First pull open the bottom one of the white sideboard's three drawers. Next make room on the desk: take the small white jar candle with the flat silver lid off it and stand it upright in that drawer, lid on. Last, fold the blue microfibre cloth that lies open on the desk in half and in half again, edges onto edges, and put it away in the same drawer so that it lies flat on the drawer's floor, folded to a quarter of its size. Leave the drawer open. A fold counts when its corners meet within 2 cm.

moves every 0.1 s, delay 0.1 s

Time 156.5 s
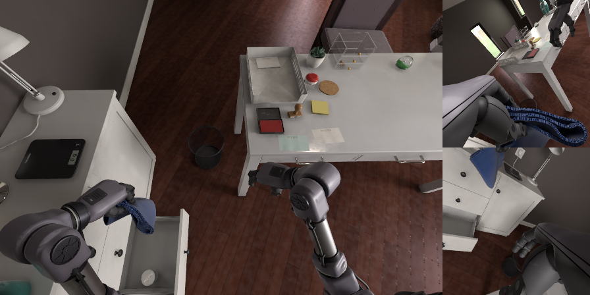C562 R537665300500600500414500550060t515509625i524584625m505584625r489540566l473537560e580654222 L436644283506599511447512416006t515470626i521449626m505448625r488457556l472460551e442652204 E480562

R500527500e499522497 L500527500e502523497
R500524500e500522499 L500524500e501522499
R500521500e500522500 L500521500e500521501
R500521500e500522500 L500521500e500522500
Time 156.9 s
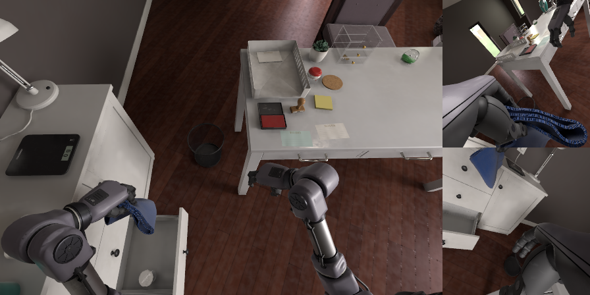C562 R537667300500600500414500550060t515509625i524584625m505584625r489540566l473537560e580655221 L436645283506599511447512416006t515470626i521449626m505448625r488457556l472460551e443653203 E480562

R500523500e500522500 L500523500e500522500
R500521500e500522500 L500521500e499521501
R500521500e500521500 L500520500e500521501
R500520500e500522500 L500520500e499521501
